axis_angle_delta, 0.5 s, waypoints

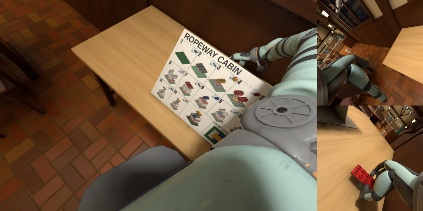R 372 -675 725, 0 0 -100, 91 42 0, 16, tips 13 19 90, 14 58 91, 5 37 56. L 468 3 1179, 0 0 -100, -100 0 0, 81, tips 13 10 103, 18 -89 104, 3 -90 105. Base. Head -30 55. Camera 156 -38 1276, 32 -29 -90, -49 -87 10

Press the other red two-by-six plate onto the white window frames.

right position: 0.0 0.0 -0.1; gripper: 2.3; thumb: -0.1 -0.5 0.0; index: -0.1 0.6 0.0; middle: 0.0 0.0 0.1
left position: 0.0 0.0 0.0
base: 0.0 0.0 0.0
head: 0.1 -0.1
